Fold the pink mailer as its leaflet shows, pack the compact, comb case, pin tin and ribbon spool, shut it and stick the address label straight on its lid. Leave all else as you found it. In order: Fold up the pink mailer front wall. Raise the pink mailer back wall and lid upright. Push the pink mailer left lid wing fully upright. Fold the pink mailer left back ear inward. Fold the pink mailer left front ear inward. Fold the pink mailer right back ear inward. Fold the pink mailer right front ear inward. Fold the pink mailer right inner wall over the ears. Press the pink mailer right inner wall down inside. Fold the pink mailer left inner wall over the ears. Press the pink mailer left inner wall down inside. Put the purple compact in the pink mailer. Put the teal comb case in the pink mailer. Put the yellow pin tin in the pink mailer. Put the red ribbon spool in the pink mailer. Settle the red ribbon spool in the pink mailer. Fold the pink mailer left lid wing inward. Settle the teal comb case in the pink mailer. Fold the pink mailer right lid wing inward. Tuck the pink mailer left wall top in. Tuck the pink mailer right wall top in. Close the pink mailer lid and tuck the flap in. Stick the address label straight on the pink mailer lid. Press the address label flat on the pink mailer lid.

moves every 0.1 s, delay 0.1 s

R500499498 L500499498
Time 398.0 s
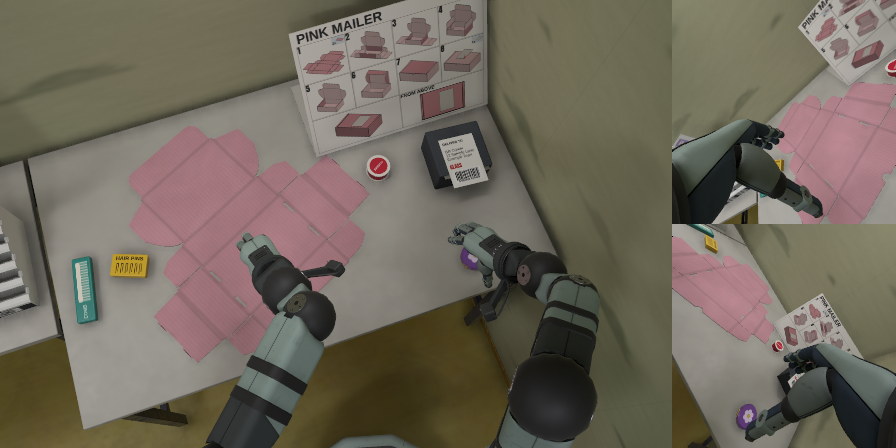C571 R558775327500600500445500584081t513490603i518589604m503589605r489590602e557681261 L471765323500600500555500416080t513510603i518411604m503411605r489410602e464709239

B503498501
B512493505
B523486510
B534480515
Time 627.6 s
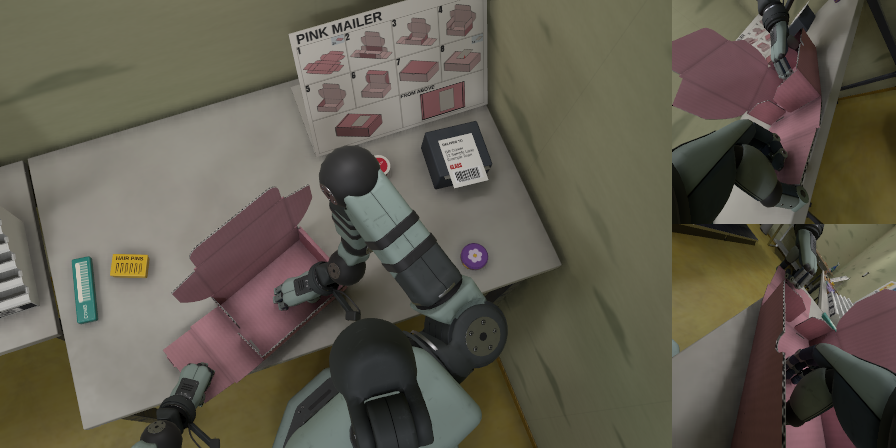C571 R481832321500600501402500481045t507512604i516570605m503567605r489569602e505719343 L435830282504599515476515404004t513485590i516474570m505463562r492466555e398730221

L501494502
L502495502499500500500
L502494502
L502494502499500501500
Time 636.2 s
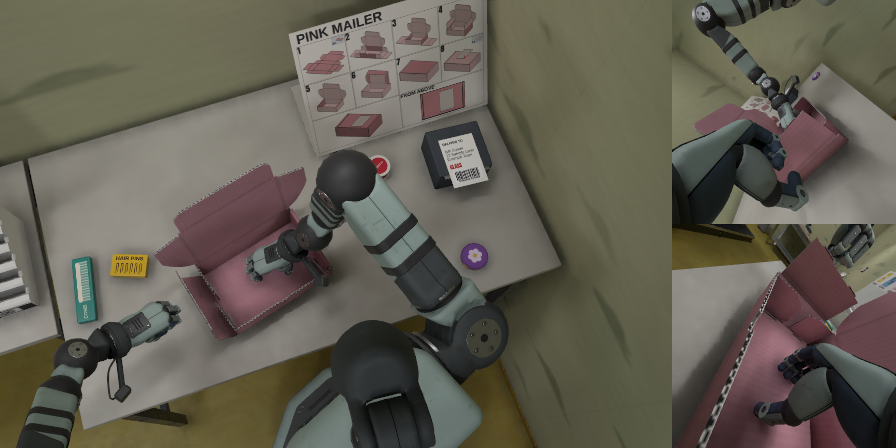C571 R466832337500600500402500481047t516507604i518567605m504566605r489569602e503719342 L421807305530593523425537445004t513485590i516474570m505463562r492466555e400726235

L487509496
hold
hold
hold
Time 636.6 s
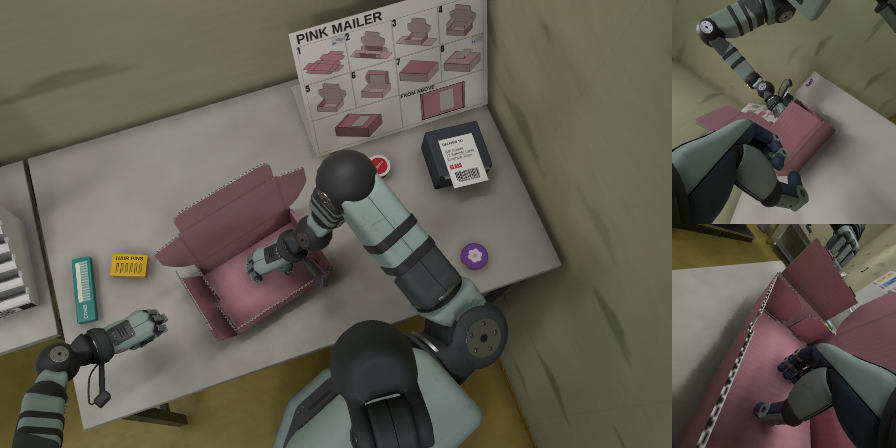C571 R466832337500600500402500481047t516507604i518567605m504566605r489569602e504719342 L416810303532592522423539450004t513485590i516474570m505463562r492466555e399729236

hold
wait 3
Lt500500501i500500504
Lt501504507i501492520m500500510r500501504
Lt501512513i501472534m499491528r500500520
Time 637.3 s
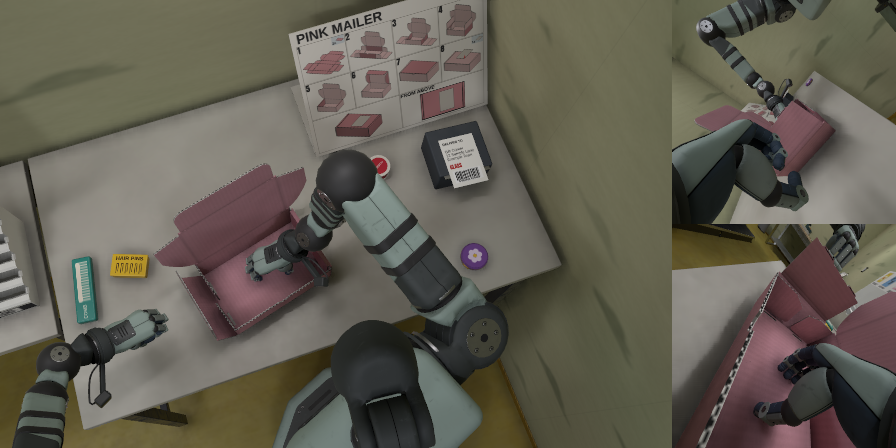C571 R466832337500600500402500481047t516507604i518567605m504566605r489569602e503719342 L416810303532592522423539450005t514486593i518473578m505464565r492467556e399729236

Lt501521511i500449529m499465539r498479541
Lt499521505i500452513m499454531r497448540
Li501466499m500463513r498450524
Li501484497m500480501r500465504
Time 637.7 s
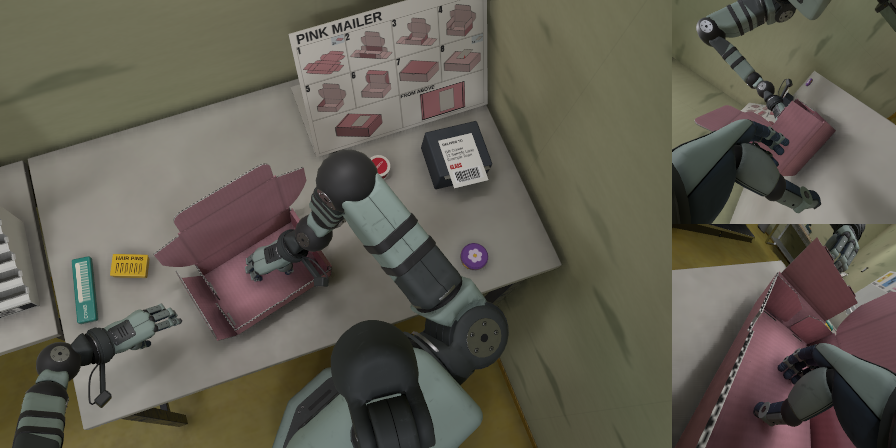C571 R466832337500600500402500481047t516507604i518567605m504566605r489569602e503719342 L416810303532592522423539450077t513509604i517418606m504421606r489425604e399729236

Lm500489499
Lr500494499
hold
L501500502t499494501i500504501m500502500r500501500
L505499503499500500500t499491501i500508501m500507500r500506500
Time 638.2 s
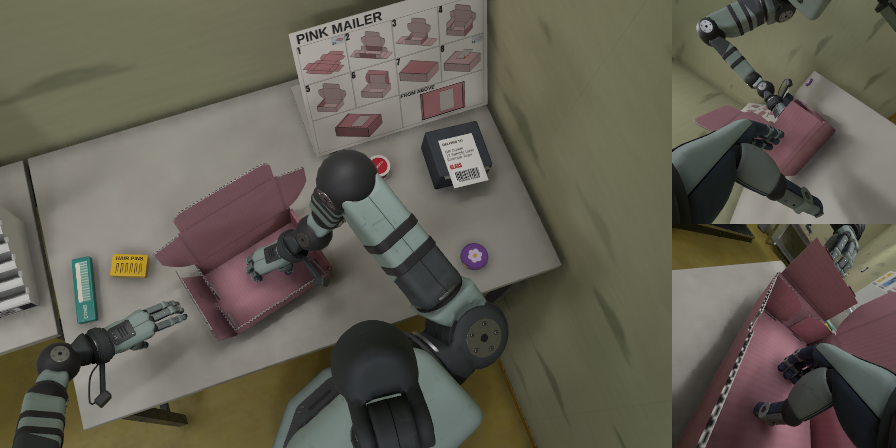C571 R466832337500600500402500481047t516507604i518567605m504566605r489569602e503719342 L416810303532592522423539450080t513510603i518411604m504411605r489411602e399729236

L510497505t500489501i500510501m500510500r500509500
L512496506499500500500t500494500i500510500m500511500r500510500
L512496506499500500500t500495500i500505500m500506500r500504500
L512497507499500501500t500496500i500504500m500505500r500504500
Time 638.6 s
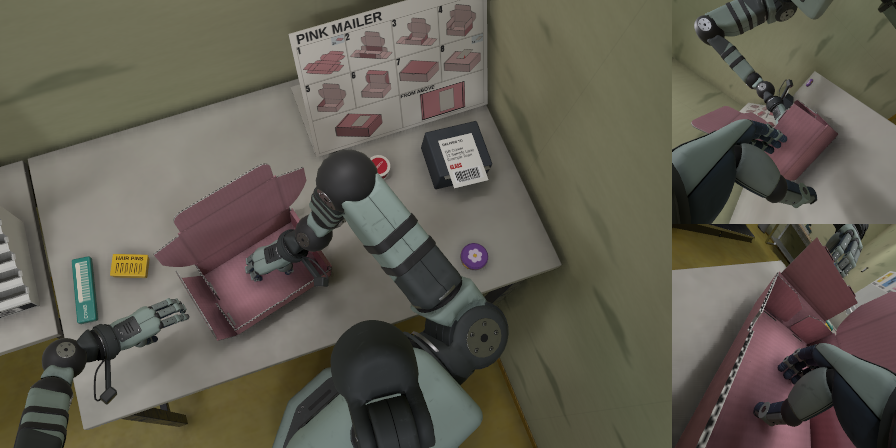C571 R466832337500600500402500481047t516507604i518567605m504566605r489569602e503719342 L420809305532592521423538449063t513499604i518424605m504422605r489421602e400727237

L512498508499500501500t500492500i500503500m500502500r500504500
L512499508499500501500t500498500i500501500r500501500
L511498508499500501500i500501500m500501500r500502500e502498504
L511498508499500501500r500502500
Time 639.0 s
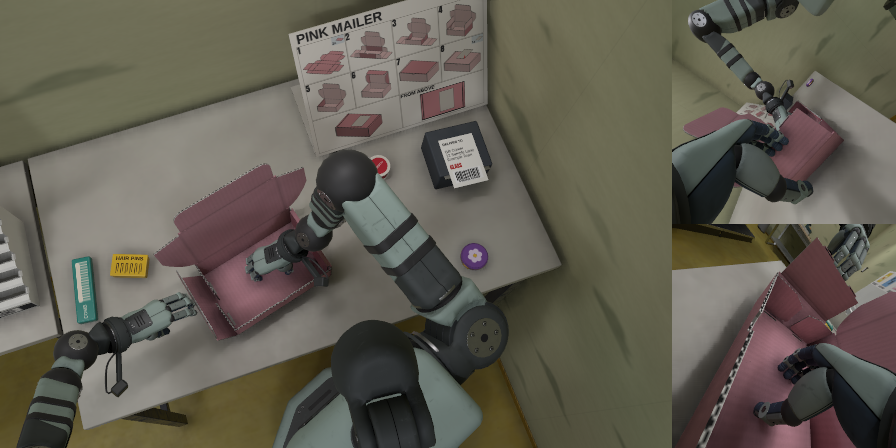C571 R466832337500600500402500481047t516507604i518567605m504566605r489569602e503719341 L425809308531593520422537449055t513494604i518426605m504425605r489424602e402725240

L511498508499500501500
L512499508
L513499508
L513500508500500501500
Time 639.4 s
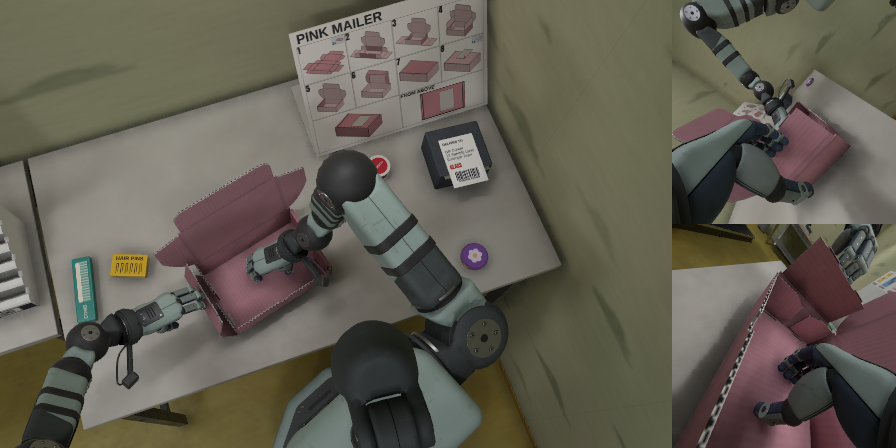C571 R466832337500600500402500481047t516507604i518567605m504566605r489569602e504719341 L430808311530594519422535448056t513495604i518427605m504426605r489426602e403724243

L512501509
L512502509m499500501
L511502508
L511503507i500499500
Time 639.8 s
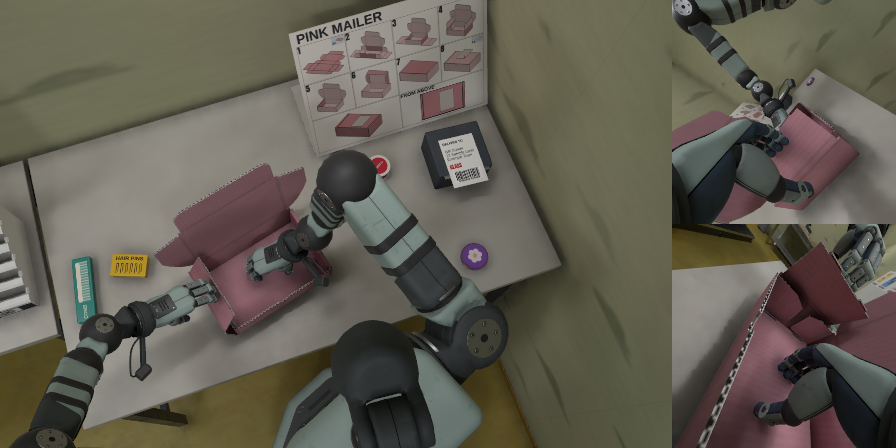C571 R466832337500600500402500481047t516507604i518567605m504566605r489569602e504719341 L435808314529594519422535448056t513495604i518427605m503426605r489426602e404724246

L511504506
L510505506m501500499
L510506507
L510508506
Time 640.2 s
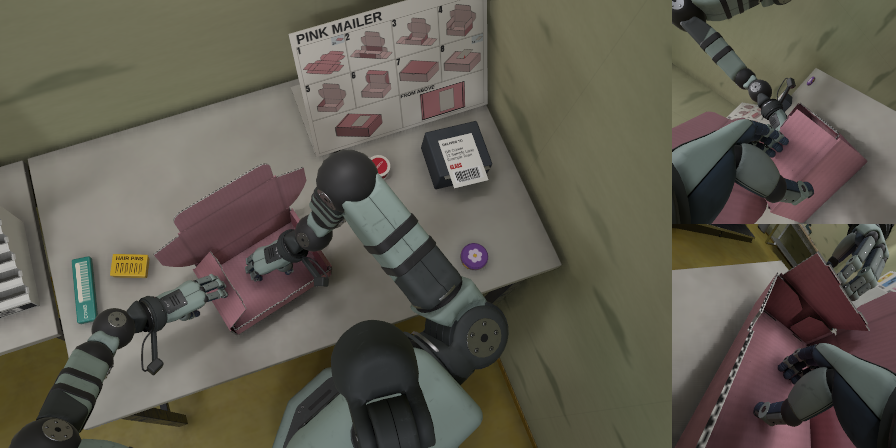C571 R466832337500600500402500481047t516507604i518567605m504566605r489569602e504719341 L439810317529594519422535448056t513495604i518427605m503426605r489426602e405725249

L510509505499500501500
L509510505498500502500
L508511506498500502500
L507512506498500503500
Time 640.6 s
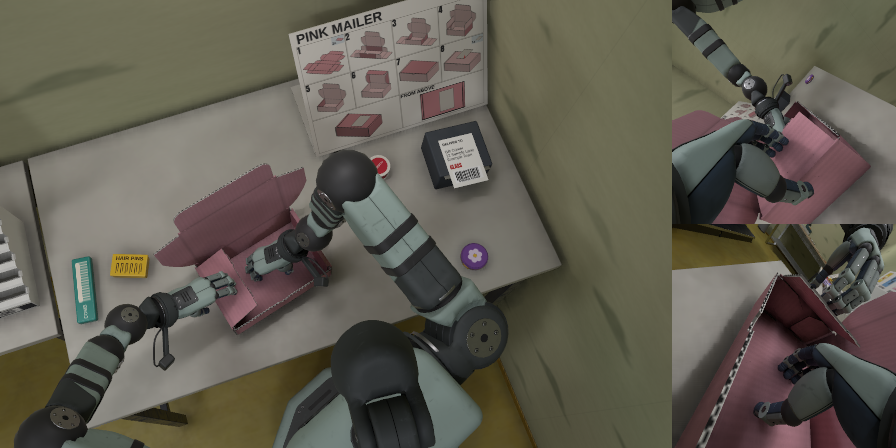C571 R466832337500600500402500481047t516507604i518567605m504566605r489569602e504719341 L443814319528595517421532448055t513495604i518427605m504427605r489426602e406726254

L505513506498500504500
L503509504498500503500m499499501
Lm499499501
Lm499499501
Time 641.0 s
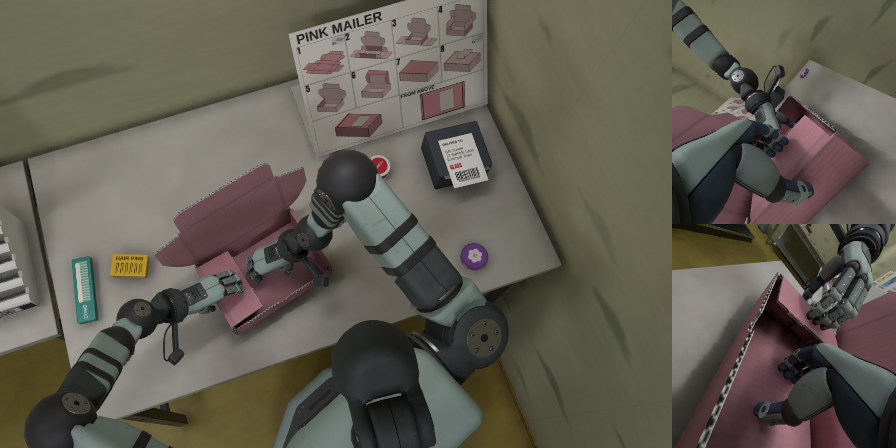C571 R466832337500600500402500481047t516507604i518567605m504566605r489569602e504719341 L444818320524596515420528447056t513495604i518426605m503427605r489426602e408727257

hold
L501501501500500501500t500498500i500501500m500501500r500501500
L501504502499500503500t500495500i500505500m500505500r500505500
L501506502497500506500t500495500
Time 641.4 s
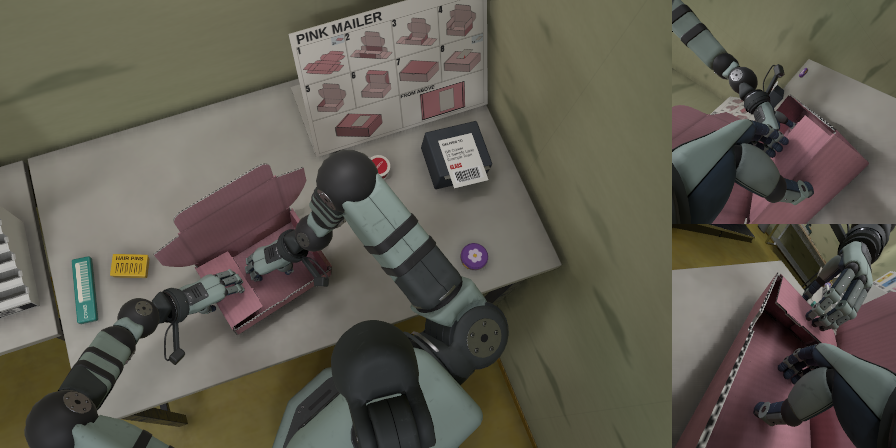C571 R466832337500600500402500481047t516507604i518567605m504566605r489569602e504719341 L444818320522596515419527447053t513493604i518428605m503427605r489428602e408727258

L501507502496500507500t500495500i500505500m500505500r500505500
L501506502495500507500t500497500i500501500m500501500
L501506502495500507500t500488499i500506500m500503500r500504500
L501506501495500507500t501479497i500511499m500506499
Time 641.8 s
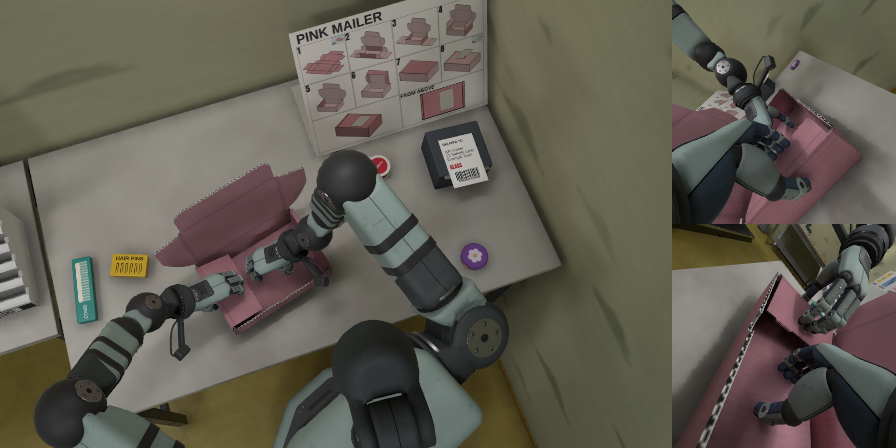C571 R466832337500600500402500481047t516507604i518568605m504566605r489569602e504719341 L444821321512599508417515446045t513489604i518432605m503430605r489433602e412723262

L501508501496500506500t501479496i500511498
L502509502497500505500t501483497i500510498m500506499r500501500
L502510502498500504500t501489498i500506499m500503500r500504500
L502510502498500503500t500494499i500502500m500500501
